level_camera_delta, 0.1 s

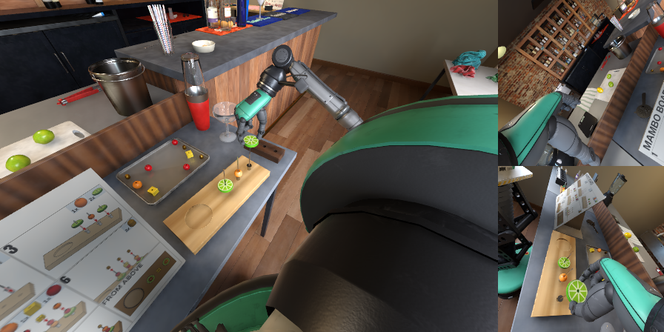R 16 346 429, 4 100 -6, -88 1 -47, 26, tips 16 19 124, 15 74 126, 6 45 62, -10 42 56, -22 41 51. L -514 54 -146, -31 93 18, 41 31 -86, 96, tips 15 12 123, 21 -106 124, 4 -106 125, -13 -107 122, -28 -104 102. Base. Head -43 46. Camera 508, 2 74 67, 100 -3 0

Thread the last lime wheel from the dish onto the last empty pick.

R500504500500500500485t501510499i501490499m500500500r500500501l500500500 L500500500 B500500500
